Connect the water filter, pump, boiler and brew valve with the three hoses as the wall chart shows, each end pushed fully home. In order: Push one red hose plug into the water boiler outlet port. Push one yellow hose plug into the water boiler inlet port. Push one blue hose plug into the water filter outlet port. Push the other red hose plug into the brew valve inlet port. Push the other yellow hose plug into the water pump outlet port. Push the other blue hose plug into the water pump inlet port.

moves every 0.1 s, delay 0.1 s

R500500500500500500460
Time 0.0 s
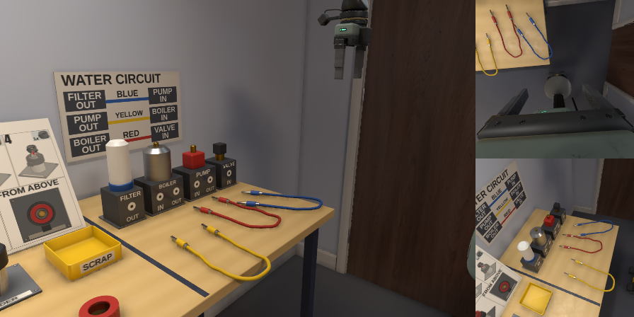C515 R578504475500600500566500575109e646437416

R494505499500500501460
R484512497501499501460
R473520496502499502462
R465527496502499503500
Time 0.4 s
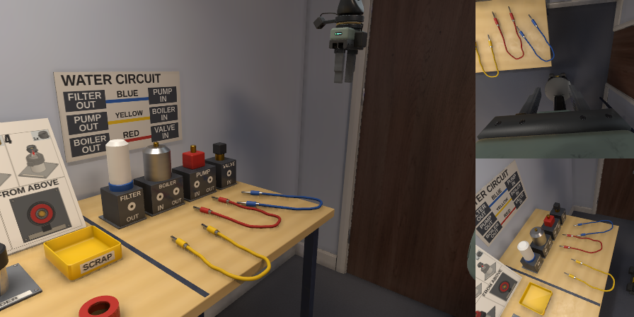C515 R571509474498600501565500576031e643438418

R460529496503498503500
R457529496503498504500
R457529496503499504500
R458529497503499504500
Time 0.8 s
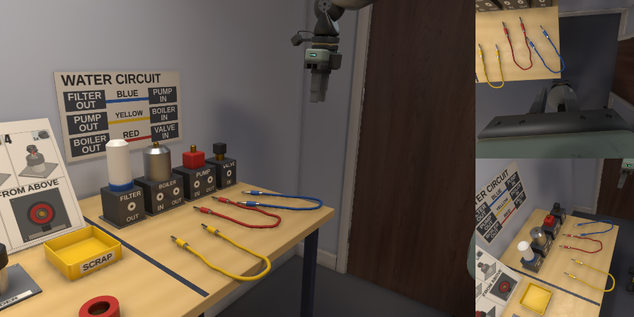C515 R551524472493600505564500577032e632442423

R457530496503498504500
R458530495503498504500
R458529496503498504500
R459528496503499504500
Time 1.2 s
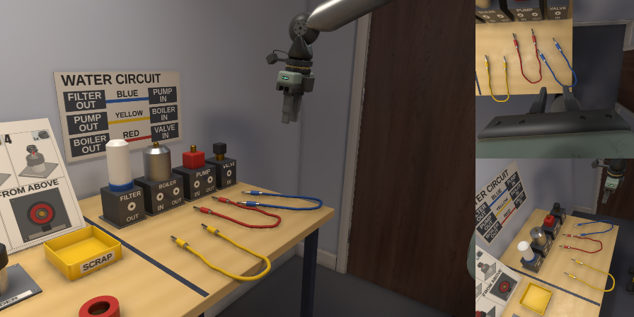C515 R532537469487599509561501579032e619448428

R459528496503499504500
R458528494503498504500
R457529494503498504500
R458530496503499504500
